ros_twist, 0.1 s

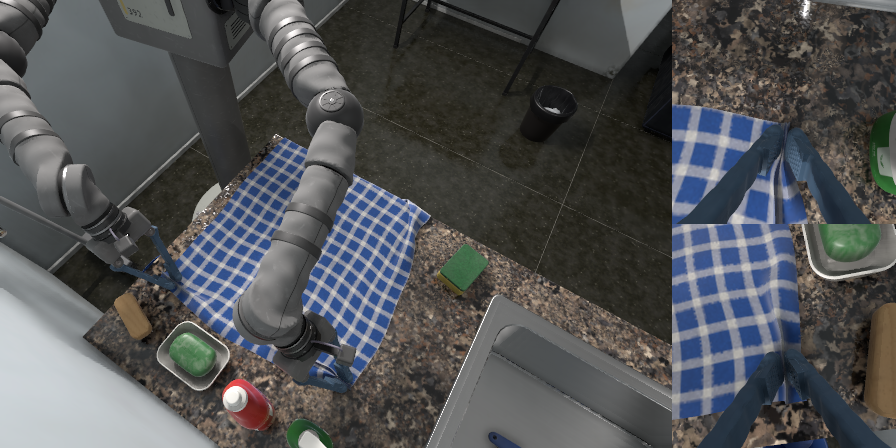R 589 275 20, 10 49 -86, 98 -21 0, 3. L 642 664 18, 9 53 -85, 97 -22 -4, 3. Camera 744 660 774, -46 -14 -87, -36 93 4

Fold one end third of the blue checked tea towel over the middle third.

right_twist: {linear: {x: 0.009, y: 0.002, z: 0.195}, angular: {x: 0.06, y: -0.03, z: 0.00}}
right_gripper: {position: 0.006}
left_twist: {linear: {x: 0.010, y: 0.005, z: 0.184}, angular: {x: 0.12, y: -0.06, z: 0.00}}
left_gripper: {position: 0.005}
